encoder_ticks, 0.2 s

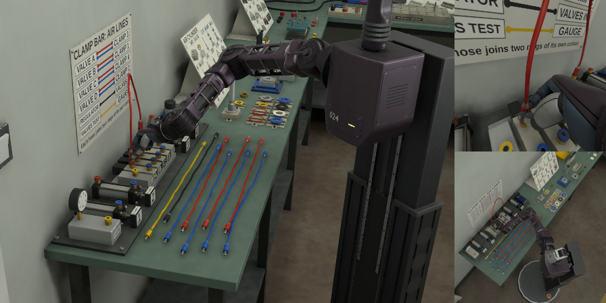R joints 28 75 -58 99 13 -70 156, 455 -506 96, 58 -11 -80, -11 -99 6, 1, tips 15 29 104, 14 48 104, 5 36 54, -8 34 49, -17 32 45. Torso joints 770. Base. Camera 1131 990 924, -50 -74 -45, -84 55 3
2369,2906,1385,3172,2201,1256,3818,1,15,29,104,14,48,104,5,36,54,-8,34,49,-17,32,45,770,0,0,2048

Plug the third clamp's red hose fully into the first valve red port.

2368,2904,1384,3168,2200,1258,3817,0,15,47,97,17,31,96,5,36,54,-8,34,49,-17,32,45,770,0,0,2048
